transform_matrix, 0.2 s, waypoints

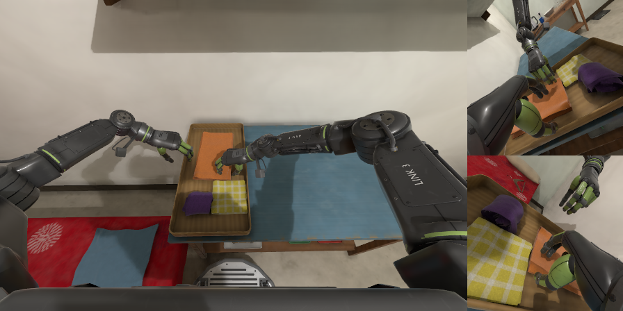R 490 27 805, 2 21 -98, 12 97 21, 40, tips 15 20 124, 23 75 125, 6 74 125, -10 40 66, -21 39 59. L 501 207 883, 0 -22 -98, -3 98 -22, 60, tips 15 -9 124, 24 -84 125, 6 -84 125, -10 -40 66, -21 -39 60. Base. Head 0 51. Camera 100 2 1411, 62 0 -78, 0 -100 0
right matrix: -0.993 0.119 0.025 0.490 0.122 0.970 0.212 0.027 0.001 0.214 -0.977 0.805; gripper: 0.040; thumb: 0.015 0.020 0.124; index: 0.023 0.075 0.125; middle: 0.006 0.074 0.125; ring: -0.010 0.040 0.066; little: -0.021 0.039 0.059
left matrix: -1.000 -0.027 0.005 0.501 -0.027 0.976 -0.216 0.207 0.001 -0.216 -0.976 0.883; gripper: 0.060; thumb: 0.015 -0.009 0.124; index: 0.024 -0.084 0.125; middle: 0.006 -0.084 0.125; ring: -0.010 -0.040 0.066; little: -0.021 -0.039 0.060
base: 0.000 0.000 0.000
head: 0.002 0.899

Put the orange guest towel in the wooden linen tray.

right matrix: -0.999 0.052 0.009 0.490 0.052 0.978 0.204 0.030 0.001 0.204 -0.979 0.795; gripper: 0.034; thumb: 0.014 0.021 0.124; index: 0.023 0.072 0.125
left matrix: -1.000 -0.026 0.004 0.501 -0.026 0.974 -0.223 0.206 0.002 -0.223 -0.975 0.883; thumb: 0.015 -0.010 0.124; ring: -0.010 -0.040 0.065
base: 0.000 0.001 0.000
head: 0.002 0.897
